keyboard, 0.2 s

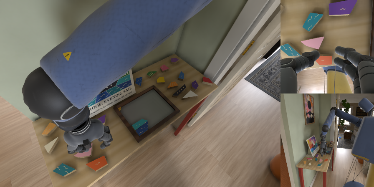R -139 539 157, 0 100 1, 91 -1 42, 36, tips 0 -30 176, 15 28 178, -15 28 178. Base. Camera 629, 5 80 60, 100 -7 0

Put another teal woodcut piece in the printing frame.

> a20 f1 s13 q8 x1
